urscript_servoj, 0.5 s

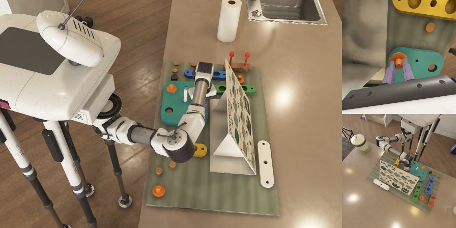R joints 22 108 -78 117 -68 92 -28, 556 263 115, 0 0 -100, -82 -57 0, 19. Torso joints 630. Base. Camera 742 -720 1226, -20 62 -76, 95 32 1
servoj([0.3887, 1.8905, -1.3563, 2.0381, -1.1909, 1.6115, -0.4809])
rq_move(212)
set_torso([0.630])
set_base([0.000, 0.000, 0.0000])

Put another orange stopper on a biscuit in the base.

servoj([0.2624, 1.8574, -1.4483, 2.0144, -1.2650, 1.5551, -0.4052])
rq_move(222)
